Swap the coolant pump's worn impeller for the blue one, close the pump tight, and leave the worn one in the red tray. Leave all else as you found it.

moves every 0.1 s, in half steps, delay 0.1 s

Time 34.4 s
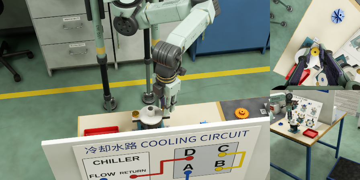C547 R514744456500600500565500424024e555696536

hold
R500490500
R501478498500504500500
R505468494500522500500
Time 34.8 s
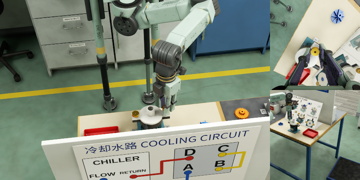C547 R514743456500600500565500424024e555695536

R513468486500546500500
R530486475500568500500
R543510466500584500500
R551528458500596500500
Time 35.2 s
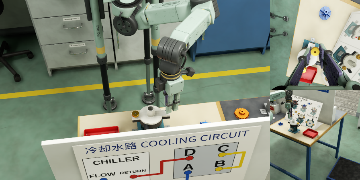C547 R519738453499600500533500406024e555696534

R549536459499602497500
R542550465499602497500
R533564474498602499500
R528574478498606499500e511546492
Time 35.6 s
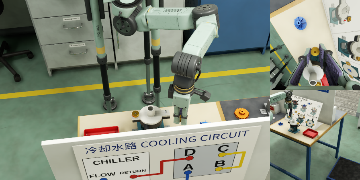C547 R528747445500600501462500408024e556706528

R523574480498606499500e508532497
R520574483500606500500
R513570486500600500500
R508562493500580500500
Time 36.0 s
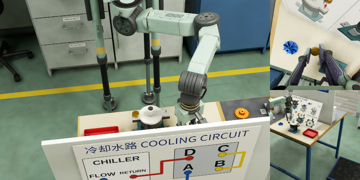C547 R533763441500600501409500459024e557714527

R504546497498552499500
R503530499498526499500
R502520501
hold
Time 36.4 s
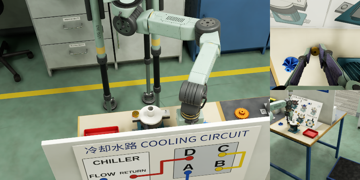C547 R534772440500600500400500491024e559721526

R500502500500500500500
hold
hold
R500502500500500500517
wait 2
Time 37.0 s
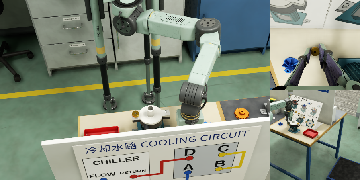C547 R534772440500600500400500491025e559721526

hold
hold
hold
R500492500
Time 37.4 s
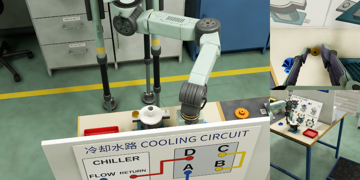C547 R534772440500600500400500491041e559721526

R501482498
R500466500500518500500
R497450501500548500500
R489438504500576500500
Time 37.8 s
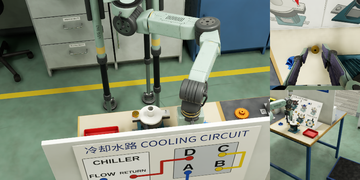C547 R534767440500600500400500500041e558719526

R481434506500594500500e490466497
R473434509500602500500e488452501
R465432512502606501500
R461434512502606501500
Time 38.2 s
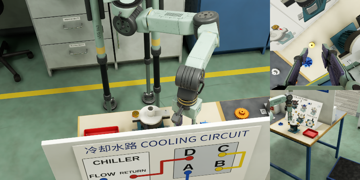C547 R529753442500600500422500563041e557712526

R456438512500606500500
R453446515500604500500e484464497
R445452518500608500500e482462496
R438464517502606501500
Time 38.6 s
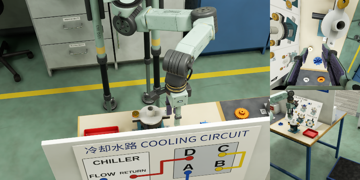C547 R520741445500600500487500599041e554706525

R431476518502608501500
R429486519500608500500e488500483
R428494520500606500500e487488489
R425498521500606500500e486494484
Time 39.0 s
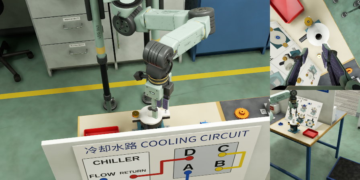C547 R506736448500600499560500580041e551704522

R427502522502604501500
R432510520502602501500e485504480
R446524516500592500500e490500488
R461536512500576500500e496512489
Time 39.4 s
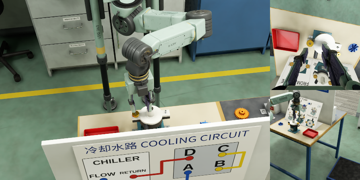C547 R491738453501600500598500518041e548703518

R479544506502556501500
R496540500502532501500
R501528498
R500516500
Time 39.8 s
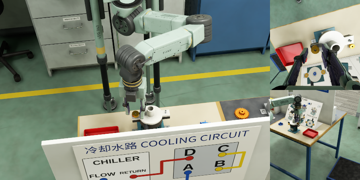C547 R487746454500600500599500483041e548707516

R500506500499500502500
hold
hold
hold
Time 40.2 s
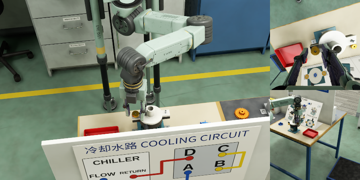C547 R487747454500600500598500483041e548709516

R500500500500500500474
hold
hold
hold
hold
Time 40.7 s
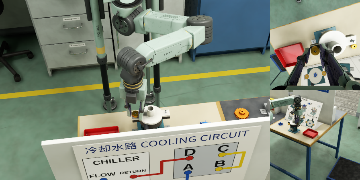C547 R487747454500600500598500483026e548709517

hold
hold
hold
hold
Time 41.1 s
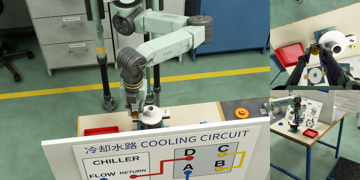C547 R487747454500600500598500483025e548709517

hold
R500500500500494500500
R500500500500482500500
R499500502500458500500
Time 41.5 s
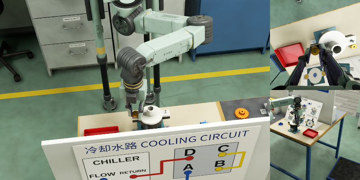C547 R487747454500600500599500484024e548709517

R499500502500424500500
R499500502500400500500
R499500502500390500500
R499500502500388500500
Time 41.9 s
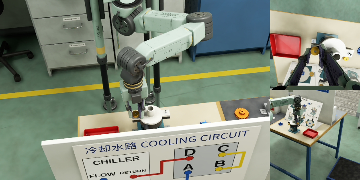C547 R488747454500600500595500531024e548705518

R497500501500390500500
R497500501500390500500e494474508
R497500501500390500500e496490503
R497500501500390500500e498500499
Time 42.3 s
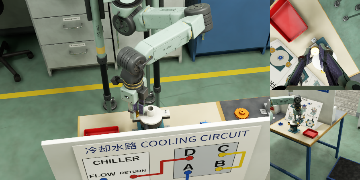C547 R488747454500600500544500590024e547699521

R497500501500388500500e501506498
R496500500499390502500
R496500500499392502500e501502498
R496500498499390502500
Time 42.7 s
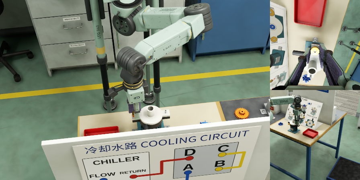C547 R488747454501600500467500594024e547698521

R496500498499388502500e501506498
R498500499499390502500e502504501
R498500499499390502500e502502501
R499500497500390500500e500500500
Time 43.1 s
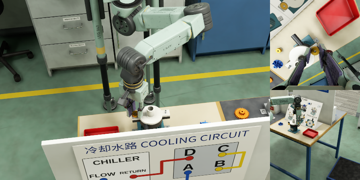C547 R488747454500600501410500543024e547698521

R499500497500390500500e501504498
R499500497498390499500e503506499
R499502497498390499500
R501502498498390499500e502502501
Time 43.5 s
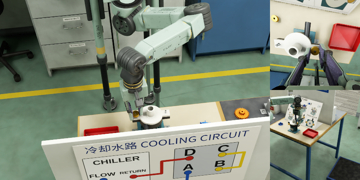C547 R487747454500600501406500467024e547699521

R501502498500390500500
R501502498500388500500e503506499
R502502501500388500500e502502501
R502502501500390500500e502500501
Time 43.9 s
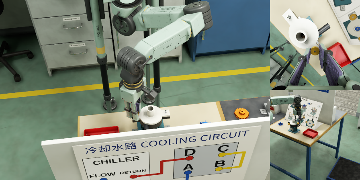C547 R487747454500600500458500409024e547698521

R502502501500390500500e503500504
R502502501500412500500
R502502501500456500500
hold
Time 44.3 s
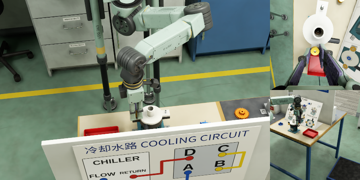C547 R487747454499600500529500404024e547698521

hold
R502502501501502498515
R502502501501504498509
R502500501500508500500
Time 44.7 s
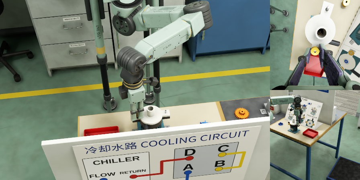C547 R487747454500600500534500406026e547697521

R500500500500518500500
R500500500500552500500
R500500500500588500500e507534486
R500500500500608500500
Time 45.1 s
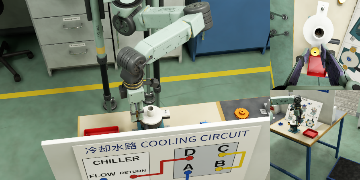C547 R487747454500600500518500402034e547698521

R500502500500610500500
R500502500500610500500
R500500500500612500500
R500500500500610500500e499504497
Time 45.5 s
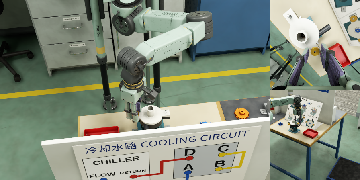C547 R488747454500600500443500418033e549706518

R500502500500610500500
R500500500500608500500e498490504
R500500500500612500500
R500498500498610499500e502502501
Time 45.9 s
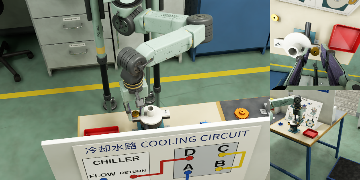C547 R487747454500600500401500483034e548707517

R500500500500612500500e501496503
R500500500500612500500
R500500500500610500500e500498500
R500500500500610500500e499494502
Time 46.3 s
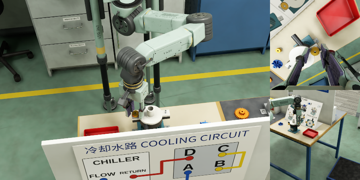C547 R488747454500600500419500559034e548707517

R500498500500612500500
R500500500500612500500e501498503
R500502500500612500500
R501498503500612500500e500500500
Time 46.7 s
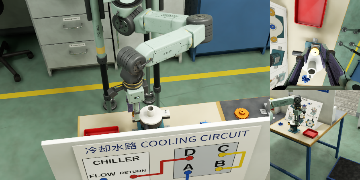C547 R487747454500600500485500599034e548707517

R500500500500612500500e499496502
R501500498500610500500
R500500500500612500500e500500500
R500502500500612500500e498496499
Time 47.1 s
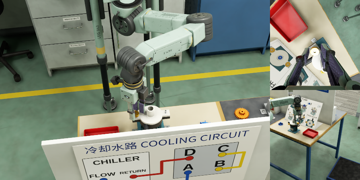C547 R488747454500600500560500580034e549707517

R502500501500612500500
R500500500500608500500e500498500
R500500500500604500500e499494502
R500498500500564500500
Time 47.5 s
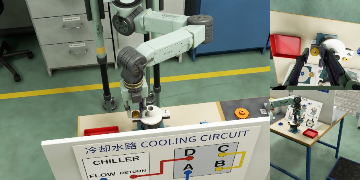C547 R488747454500600500599500512033e549708517

R500502500500526500500
hold
hold
R500498500500498500481
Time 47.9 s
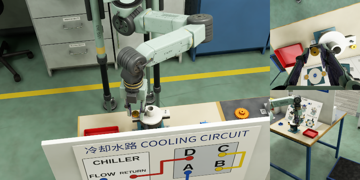C547 R488747454500600500598500483034e549708517

R498500499500496500500
R498500499500492500500
R500500500500482500500
R502500501500448500500
